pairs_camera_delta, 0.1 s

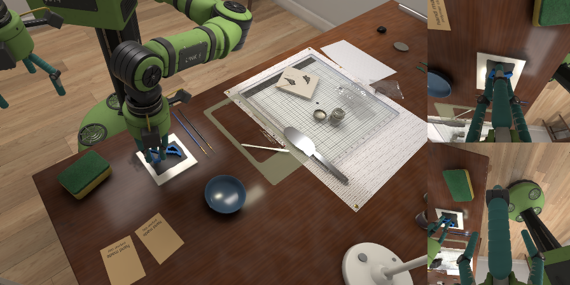R -355 -103 542, -5 59 81, -99 -14 4, 102. L -130 24 609, -5 62 78, -96 -23 13, 23. Camera 559, 5 -59 -81

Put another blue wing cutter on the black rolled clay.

R: position x=+0 y=+0 z=+0 grip=+1 | L: position x=+6 y=-1 z=+11 rotation rx=+0.8 ry=-1.1 rz=-1.6 grip=-9
